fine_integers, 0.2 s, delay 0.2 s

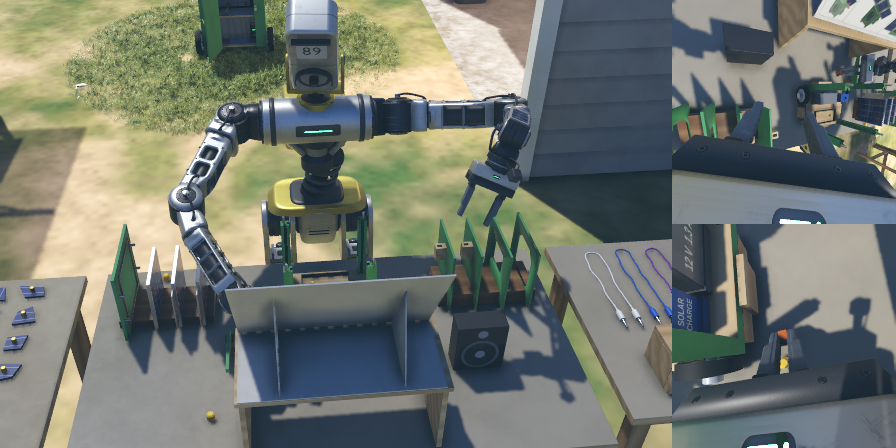R 557 -103 53, -4 57 -82, 100 8 0, 11. L 447 341 329, 28 -41 -87, -23 -91 35, 57. Base. Camera 1763 -106 1334, -79 7 -61, 9 100 0
55710,-10292,5284,-17903,-19425,-5660,1097,44663,34126,32854,26931,-2405,4628,5689,0,0,0

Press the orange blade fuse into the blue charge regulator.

54639,-14237,8784,-19787,-18071,-4570,0,44651,34118,32823,26940,-2407,4628,5689,2,4,4
